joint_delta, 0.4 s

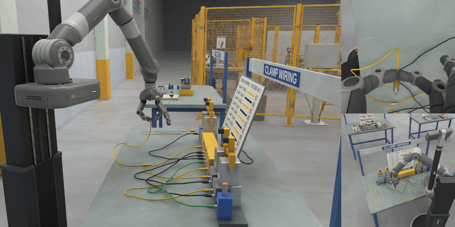R joints -83 47 -11 103 7 36 29, 211 518 997, 0 0 -100, 92 40 0, 0, tips 0 -13 158, 30 96 176, 0 8 160, -30 95 176. Torso joints 972. Base. Camera 933 -948 1409, -37 90 -22, 92 38 0

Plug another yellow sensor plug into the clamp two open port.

R583551574401385538207501t500504498i500500500m500493496r500500500 B500500500
